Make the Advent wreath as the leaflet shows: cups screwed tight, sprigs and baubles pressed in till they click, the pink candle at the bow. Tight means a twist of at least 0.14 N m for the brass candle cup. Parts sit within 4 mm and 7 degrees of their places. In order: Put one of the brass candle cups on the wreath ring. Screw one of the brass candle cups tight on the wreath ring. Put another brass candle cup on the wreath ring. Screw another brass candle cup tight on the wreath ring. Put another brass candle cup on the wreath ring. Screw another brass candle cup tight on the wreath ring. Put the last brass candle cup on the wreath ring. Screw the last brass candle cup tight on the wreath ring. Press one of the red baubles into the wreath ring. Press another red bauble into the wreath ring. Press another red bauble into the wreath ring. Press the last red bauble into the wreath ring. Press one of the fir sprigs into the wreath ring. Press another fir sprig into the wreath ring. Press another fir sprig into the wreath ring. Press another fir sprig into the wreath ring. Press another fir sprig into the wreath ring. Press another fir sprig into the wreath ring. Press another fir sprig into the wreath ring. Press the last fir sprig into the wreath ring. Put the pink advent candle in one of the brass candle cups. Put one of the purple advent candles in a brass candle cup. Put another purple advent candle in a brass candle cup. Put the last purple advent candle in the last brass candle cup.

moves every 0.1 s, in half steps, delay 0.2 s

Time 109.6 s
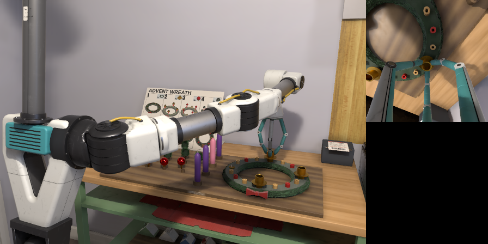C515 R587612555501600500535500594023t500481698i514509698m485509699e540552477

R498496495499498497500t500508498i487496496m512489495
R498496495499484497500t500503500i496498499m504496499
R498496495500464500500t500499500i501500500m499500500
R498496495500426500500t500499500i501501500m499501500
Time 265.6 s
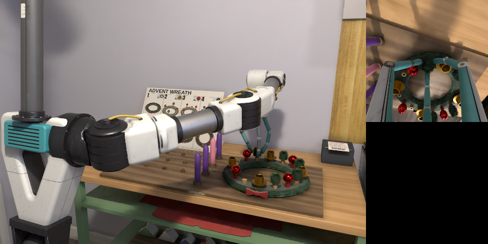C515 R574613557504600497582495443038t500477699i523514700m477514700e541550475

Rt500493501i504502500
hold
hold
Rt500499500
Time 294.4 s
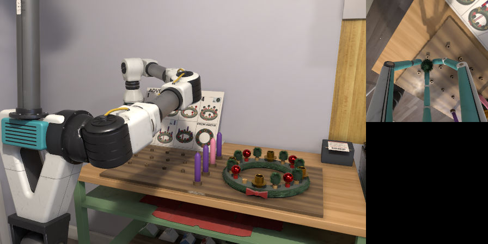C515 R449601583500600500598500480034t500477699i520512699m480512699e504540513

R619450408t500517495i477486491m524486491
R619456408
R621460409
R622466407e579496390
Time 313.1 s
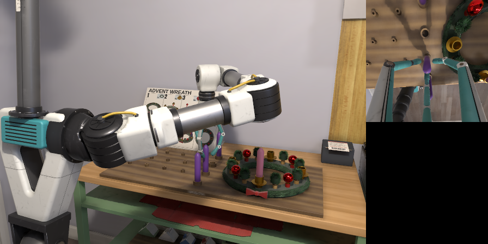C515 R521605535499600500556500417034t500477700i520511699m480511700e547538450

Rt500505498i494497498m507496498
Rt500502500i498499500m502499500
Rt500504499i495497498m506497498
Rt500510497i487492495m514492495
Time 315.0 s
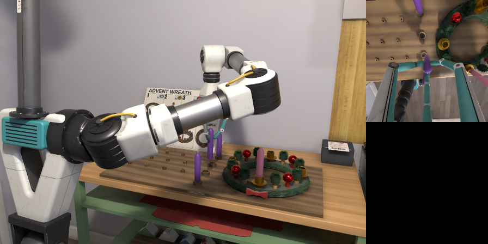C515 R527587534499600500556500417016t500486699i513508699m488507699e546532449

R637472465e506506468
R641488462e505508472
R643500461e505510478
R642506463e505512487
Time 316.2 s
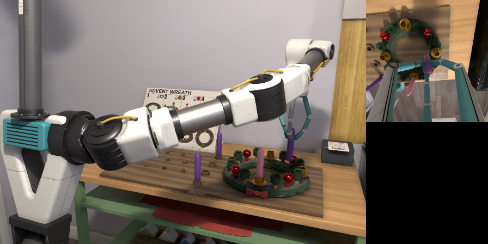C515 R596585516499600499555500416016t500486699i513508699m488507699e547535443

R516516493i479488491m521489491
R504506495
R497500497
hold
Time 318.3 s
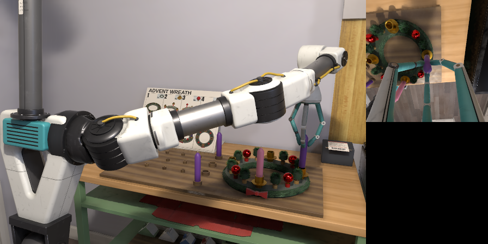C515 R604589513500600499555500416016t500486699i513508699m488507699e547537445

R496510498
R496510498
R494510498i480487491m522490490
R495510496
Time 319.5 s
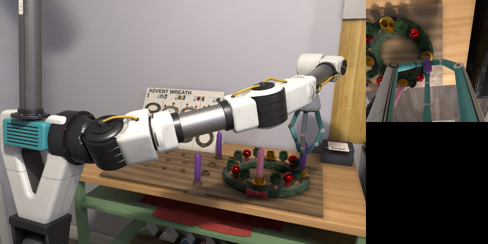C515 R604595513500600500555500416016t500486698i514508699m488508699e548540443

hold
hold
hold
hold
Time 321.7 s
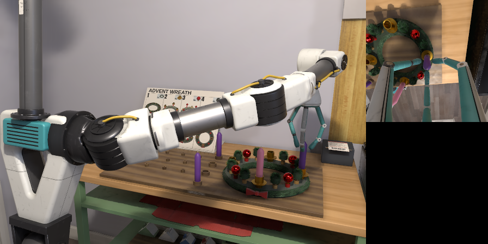C515 R604590513500600500555500416036t500475699i521512699m479512699e548538444

R446376543500508500500
R421402563500508500500
R401434579498508499500
R390472589498510499500
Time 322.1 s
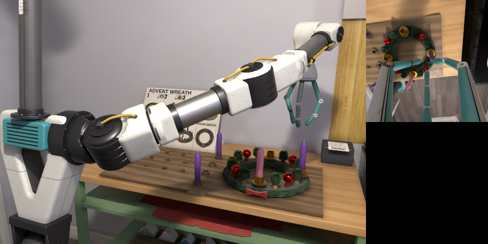C515 R598569518499600500551500414036t500475699i521512699m479512699e543528453

R387500597500510500500
R387522597500510500500
R391534598502510501500
R392544596502510501500e483514553
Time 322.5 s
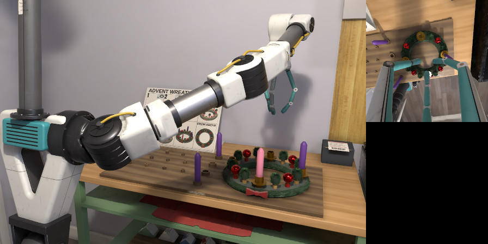C515 R581564534500600499546499411036t500475699i521512699m479512699e540525461

R393552595502512501500e483516553
R394558591500512500500
R394560591502510501500
R397564590502510501500
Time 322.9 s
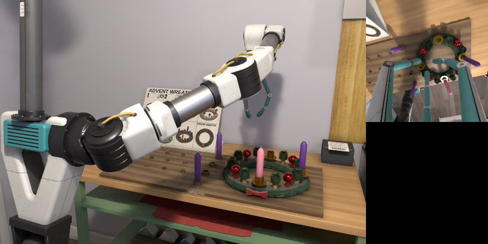C515 R563573552500600499541499409036t500475699i521512699m479512699e537526469

R401568589501510503500
R411566581499510502500
R424560564502508501500
R446552543502506501500
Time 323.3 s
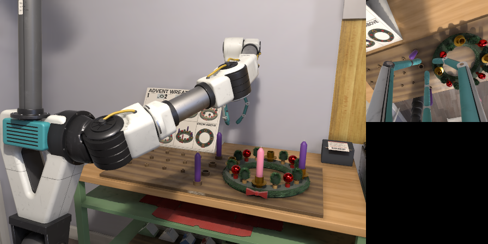C515 R546584568500600499535499406036t500475699i521512699m479512699e533530480

R466544525502506501500
R483526510
hold
hold
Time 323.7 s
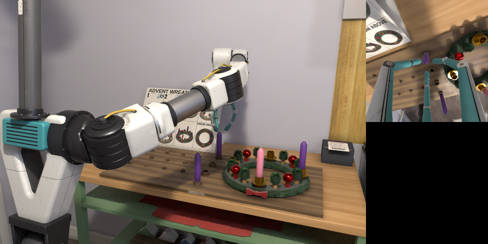C515 R538593576499600499531500405036t500475699i521512699m479512699e529534488

hold
hold
hold
hold
R498498499
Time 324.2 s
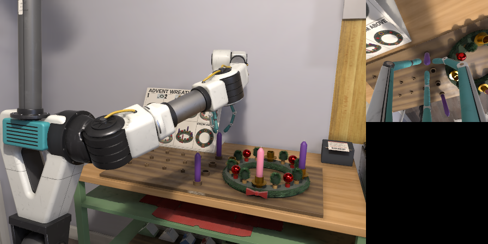C515 R538594576499600500531500405036t500475699i521512699m479512699e530535488

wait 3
R497502497
R499526497
R499552497
R498560499
R498548499
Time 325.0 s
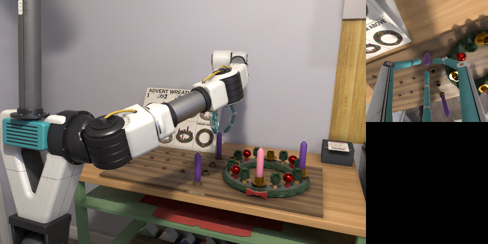C515 R538596576499600500531500405036t500475699i521512699m479512699e530536488

R496524498
hold
R496502498
hold
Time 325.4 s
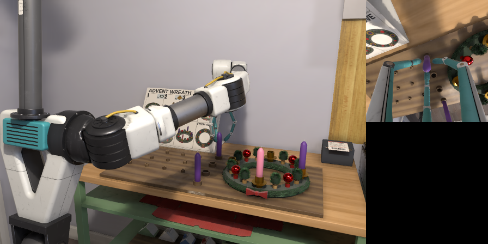C515 R538605576499600500531500405036t500475699i521512699m479512699e531540487

hold
R496496498t500502500i498499500m502499500
Rt500507500i493496500m507496500
Rt500500501i499499500m501499500
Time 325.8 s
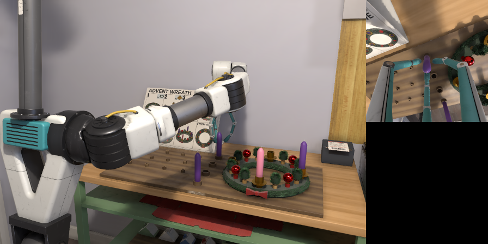C515 R538605576499600500531500405036t500475699i521512699m479512699e531540487

Rt500505499i493496498m507496498
Rt500502500i498499500m502499500
Rt500504500i497499501m503498501
Rt500503501i498499501m502499501
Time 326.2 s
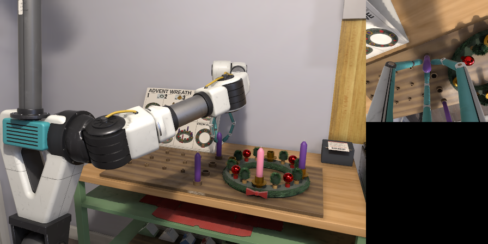C515 R538605576499600500531500405023t500481699i515508698m485508698e531540487

Rt500501500i498499500
Rt500507497i490494496m510495496
Rt500513495i483490493m517490493
Rt500516494i480488491m520489491
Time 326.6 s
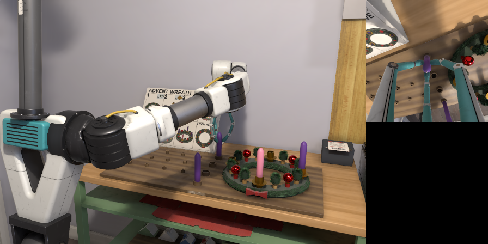C515 R538605576499600500531500405020t500483699i514508700m486508700e531540487

Rt500514495
Rm519489492
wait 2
R497472497
R500444494
R519412486
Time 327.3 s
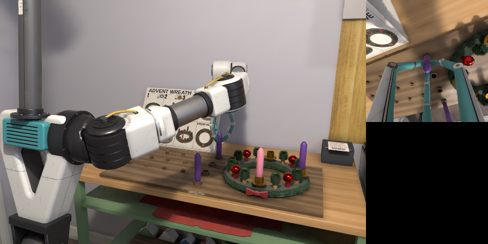C515 R538605576499600500531500405016t500485698i513507699m488507699e531540487

R543396474
R579398461
R607412448
R625436441
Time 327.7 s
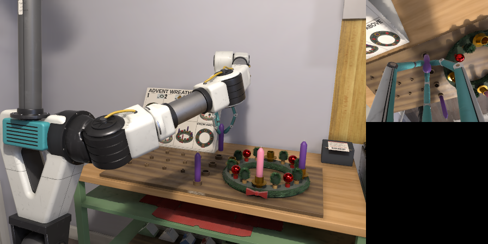C515 R541593575499600500531500405016t500485698i513507699m488507699e531535486

R625454441
R587474455499502497500
hold
R507492492
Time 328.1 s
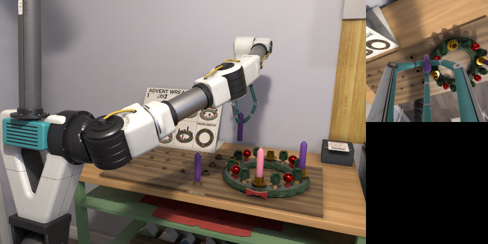C515 R561581565499600500531500405016t500485698i512507699m488507699e531531483

hold
R496496498
hold
hold
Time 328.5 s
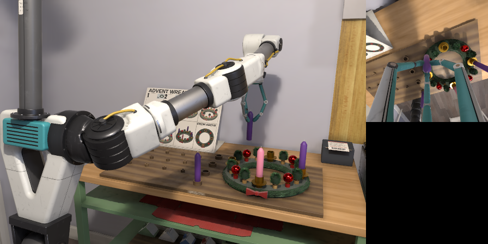C515 R567579562500600499530500405016t500485698i512507699m488507699e531530483

R492498499 B500498500
R487498501 B500495500
R481498503 B500492500
R476498505 B500490500
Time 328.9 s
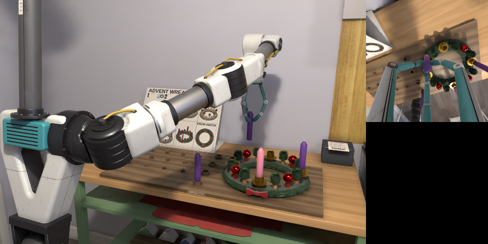C515 R567579562500600499530499405016t500485698i512507699m488507699e531530483

R471498508 B500487500
R466496510 B500486500
R466496510 B500486500
R466498510 B500486500
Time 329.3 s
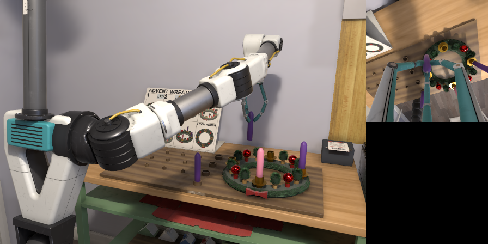C515 R567580562500600499530499405016t500485698i512507699m488507699e535530481

R464496509e493498508 B501487501
R469496507 B501489501
R474496505 B500492500
R479496504 B500495500
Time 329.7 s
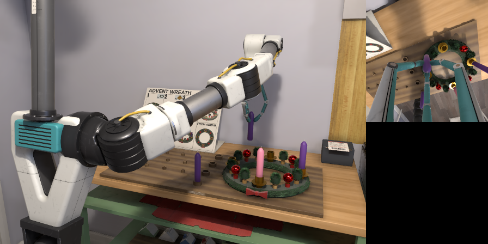C515 R568580562500600500530500405016t500485698i512507699m488507699e540530480

hold
hold
Rt500513496m518488492
hold
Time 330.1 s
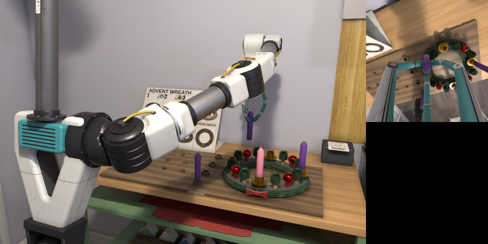C515 R567580563500600499530500405016t500485698i512507699m488507699e542529479

hold
hold
R513496488
R532494479
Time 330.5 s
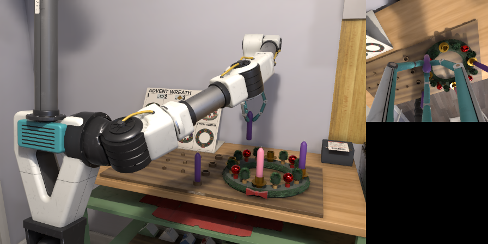C515 R567580563500600499530499405016t500485698i512507699m488507699e542529480

R563500467
R583510460
R589524461
R580532463
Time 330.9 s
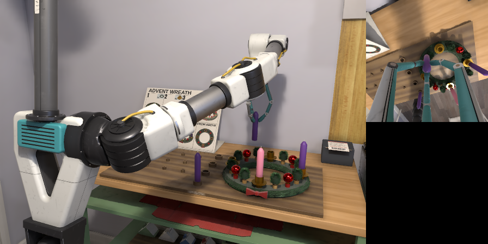C515 R574579559500600499530500405016t500485698i512507699m488506699e543529478

R552536473
R526534485
R507524494
R499512497
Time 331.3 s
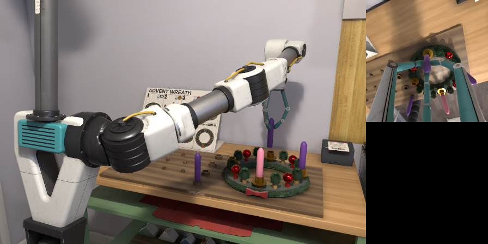C515 R587585554499600499530500405016t500485698i512507699m488506699e545533477

hold
hold
R494496498
Ri481488492m519489492
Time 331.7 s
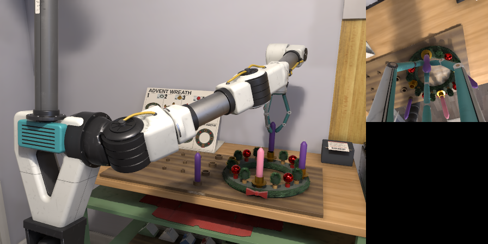C515 R587588553500600499530499405016t500485698i512507699m488506699e546534476

hold
R494496498
R493496497
hold
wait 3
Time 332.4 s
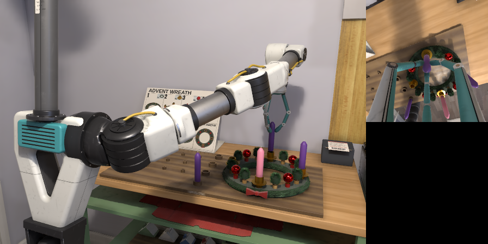C515 R587588554500600499530500405016t500485698i512507699m488507699e546534475

R496500498
R497502497
R497506497
R497506497
R496508498
R496510498
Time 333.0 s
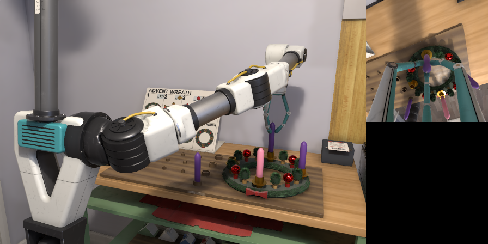C515 R587589554500600499530499405016t500485698i512507699m488507699e546535475

R496512498
R497512497
R496510498i482487492
R496510498
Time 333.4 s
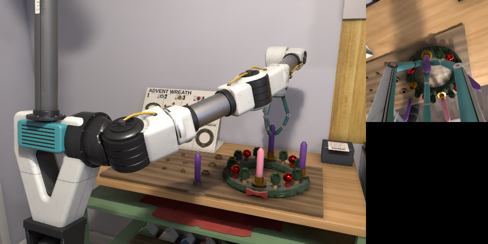C515 R587591554500600499530499405016t500485698i512507699m488507699e547536475

R496508498
R497508497
R495508496
R495510496
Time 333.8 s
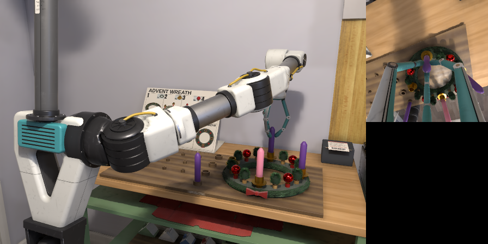C515 R587593554500600499530499405016t500484698i513507699m488507699e547537475

R494510498
R496510498
R497496497
R497496497
